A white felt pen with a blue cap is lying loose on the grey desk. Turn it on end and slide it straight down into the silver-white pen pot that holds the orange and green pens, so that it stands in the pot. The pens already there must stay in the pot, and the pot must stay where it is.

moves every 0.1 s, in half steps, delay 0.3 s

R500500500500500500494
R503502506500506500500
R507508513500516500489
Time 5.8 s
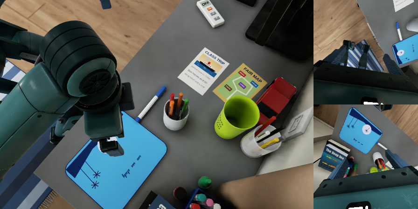C569 R477608281501600500483500598110e420586245 L466607365500600500517500401110e441582429

R512514520499526499500
R515516525499532499494
R516518529499536499500
R518520531499538499494
R518520531499536499500
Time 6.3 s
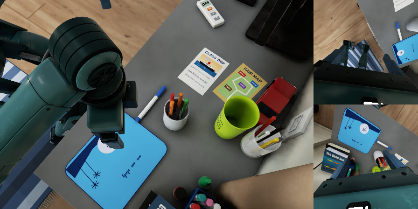C569 R479610284501600499497501600095e421586246 L466607365500600500517500401110e441582429

R516522532499536499495
R518524534499538499500
R520524534499536499494
R520524534500536500500
R520524534500538500494
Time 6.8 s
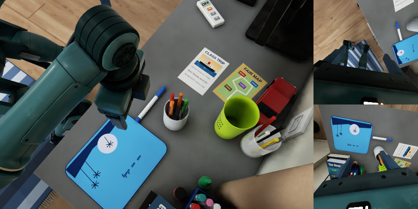C569 R484615293502600497530502595082e427585249 L466607365500600500517500401110e441582429

R519526535499538499500
R518528534499536499495e523498519
R518526534499536499500e522496521
R518526534499536499494
R518526534499538499500
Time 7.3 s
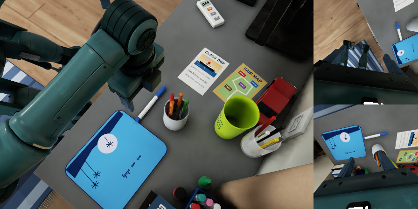C569 R489622302501600495561503579066e434586255 L466607365500600500517500401110e441582429

R519526532499538499494
R519528532499536499500
R519530532499536499495
R518530531499536499500
R516530529499536499494
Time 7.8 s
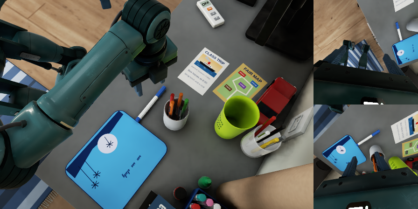C569 R494629311500600494584504554053e440586261 L466607365500600500517500401110e441582429

R515530528499536499500
R515530525499538499494
R513530524499538499500
R513530524500536497500
R510532524499536499500
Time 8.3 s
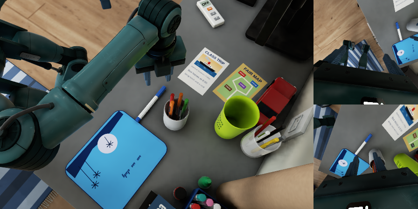C569 R498637319498600492597504522038e446588268 L466607365500600500517500401110e441582429

R510534521499536499500
R510534518499536499500
R509534514499538499500
R507532515499538499500
R507532513499536499500
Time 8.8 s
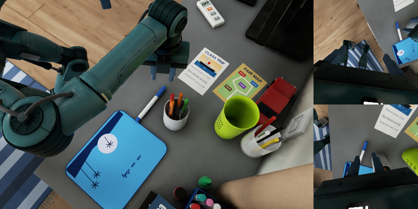C569 R501646325496600492599503488036e451592274 L466607365500600500517500401110e441582429

R504532510499534499500
R504532507499534499500e506506511
R503528506499532499500
R501522504499526499500
R499516501499516499500
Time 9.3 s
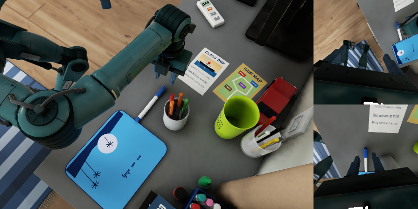C569 R503655328495600492590501455036e453595278 L466607365500600500517500401110e441582429

R500506500
R500502500500502500500
hold
R500500500
R500508500
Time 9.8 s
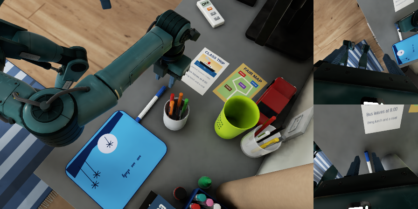C569 R503659329494599492581500442036e454597280 L466607365500600500517500401110e441582429

R501526501501502499500
R503538500
R504538499
R503530500
R501522501
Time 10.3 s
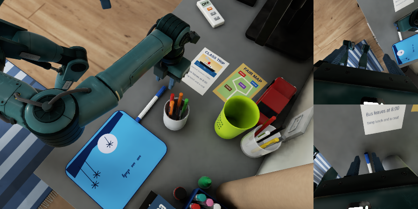C569 R503663329494600493580500440036e454598280 L466607365500600500517500401110e441582429

R500514500
hold
hold
R500500500500500500464
hold
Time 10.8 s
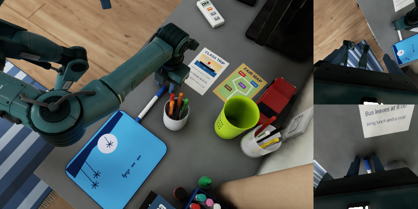C569 R504669329494600493580500440036e454601281 L466607365500600500517500401110e441582429

hold
hold
hold
hold
hold
hold
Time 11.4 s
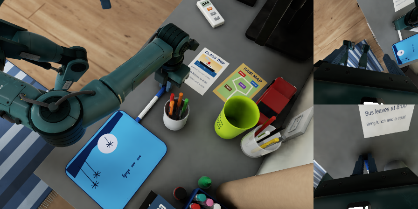C569 R504669329494600493580500440013e454601281 L466607365500600500517500401110e441582429

R500478500506500497500
R499454499510500493500
R500430497517500488500
R501418499522498485500
R504406496528498482500
R504404493529498481500
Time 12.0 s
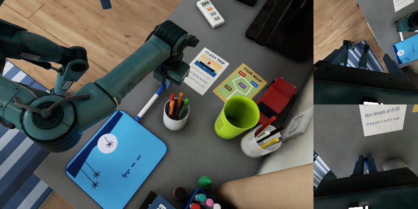C569 R504664329497600496580500440013e452600278 L466607365500600500517500401110e441582429

R504404493529498481500
R508406494529498481500
R508408491529498481500
R508410489531498480500
R510412484531498480500
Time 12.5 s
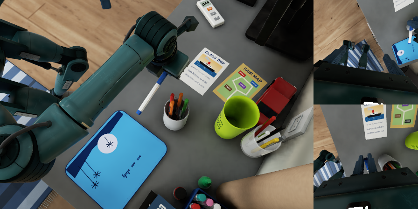C569 R505638327515596523582501442013e443594264 L466607365500600500517500401110e441582429

R511416483529496481500
R511422483529498481500e465492472
R510426481531498480500
R508432477531498480500
R511440474529498481500
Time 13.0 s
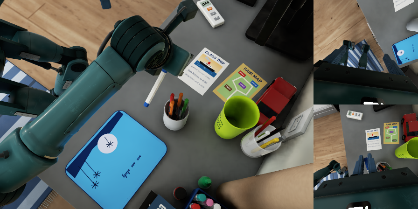C569 R507614324530582549583502445013e434592254 L466607365500600500517500401110e441582429

R511446471529498481500
R508450472531498480500
R505456472531498480500
R505462472529498481500
R505470469529498481500
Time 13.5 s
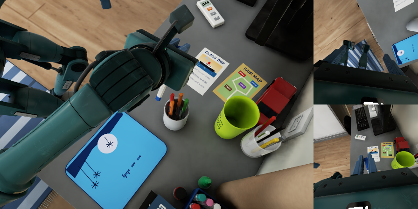C569 R510599318541562567584502446013e425592247 L466607365500600500517500401110e441582429

R504478467531498480500
R501488467529498481500
R499494469526498481500
R499500472524498484500
R500504477520498485500
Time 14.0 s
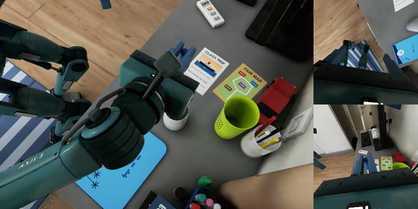C569 R511589309549529582586501449013e416595243 L466607365500600500517500401110e441582429

R500504489511498491500
hold
hold
hold
R500510500
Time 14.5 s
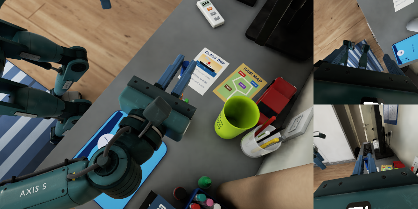C569 R511589303550510586586499450013e411597240 L466607365500600500517500401110e441582429

R501520501501500499500
R500532500
R500542500
R500554500
R500564500
R499570499
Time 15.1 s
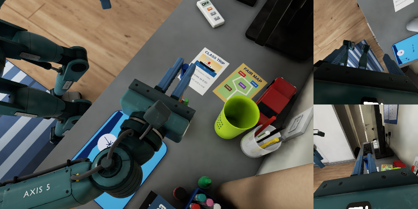C569 R511593303550509586587499450013e410598240 L466607365500600500517500401110e441582429

R499574499
R499570499
R500564500
R500556500
R499548501
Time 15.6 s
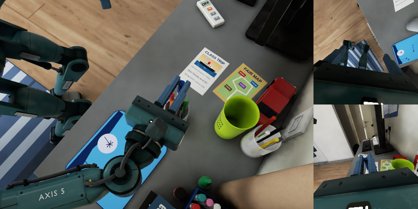C569 R511608303550508586587499450013e410601240 L466607365500600500517500401110e441582429

R499536501
R500526500
hold
R500504500
hold
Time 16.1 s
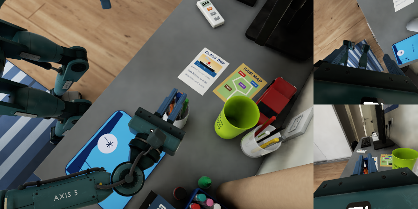C569 R511623303550509586587499450013e411604241 L466607365500600500517500401110e441582429

hold
R499498499500500500517
R497496497500500500527
R494480492
R490462485500500500534
R484444473
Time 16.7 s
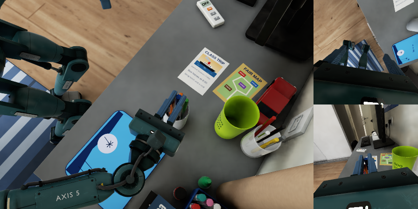C569 R511625303550509586587499450017e411605241 L466607365500600500517500401110e441582429

R478434468500500500531
R480430466
R484436468
R490462479
R497486492
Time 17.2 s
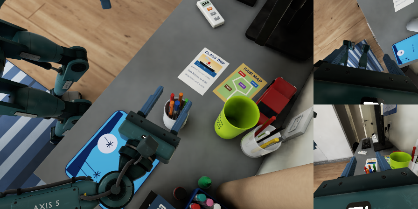C569 R507615298550509586586499450057e406599239 L466607365500600500517500401110e441582429

hold
hold
hold
hold
hold
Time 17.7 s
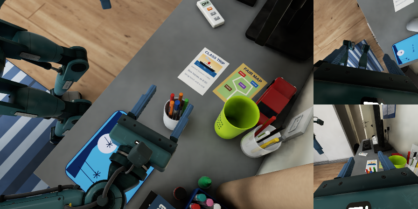C569 R505606293550509586586499450070e403596238 L466607365500600500517500401110e441582429

hold
hold
hold
hold
hold
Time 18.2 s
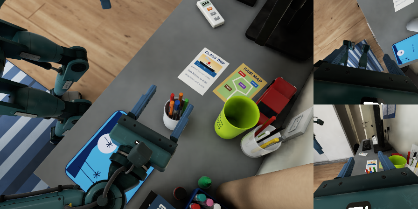C569 R505606293550509586586499450070e403596238 L466607365500600500517500401110e441582429

hold
hold
hold
hold
hold
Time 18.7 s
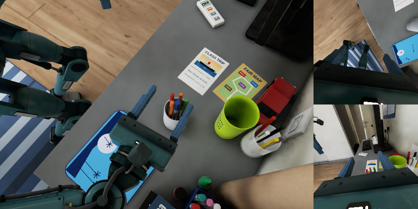C569 R505606293550509586586499450070e403596238 L466607365500600500517500401110e441582429

done
